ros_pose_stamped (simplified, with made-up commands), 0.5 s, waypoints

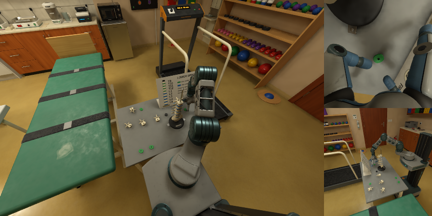R 532 -331 48, 0 0 -100, 85 -53 0, 43, tips 0 -31 128, 124 0 138, 0 31 128, -125 0 138. Base. Head -22 52. Camera 10 135 858, 58 -23 -78, -37 -93 0
pose: {position: {x: 0.5317, y: -0.3308, z: 0.0480}, orientation: {x: -0.874, y: -0.486, z: 0.001, w: 0.001}}
gripper: {position: 0.0426}
thumb: {thumb_x: 0.0000, thumb_y: -0.0307, thumb_z: 0.1280}
index: {index_x: 0.1242, index_y: 0.0000, index_z: 0.1376}
middle: {middle_x: 0.0000, middle_y: 0.0309, middle_z: 0.1278}
ring: {ring_x: -0.1245, ring_y: 0.0000, ring_z: 0.1376}
base: {forward: 0.0000, left: 0.0000, turn_left: 0.000}
head: {pan: -0.380, tilt: 0.899}

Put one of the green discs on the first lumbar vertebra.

pose: {position: {x: 0.5314, y: -0.3268, z: -0.0054}, orientation: {x: -0.874, y: -0.486, z: 0.001, w: 0.001}}
gripper: {position: 0.0421}
thumb: {thumb_x: 0.0000, thumb_y: -0.0307, thumb_z: 0.1281}
index: {index_x: 0.1234, index_y: 0.0000, index_z: 0.1387}
middle: {middle_x: 0.0000, middle_y: 0.0301, middle_z: 0.1273}
ring: {ring_x: -0.1257, ring_y: 0.0000, ring_z: 0.1365}
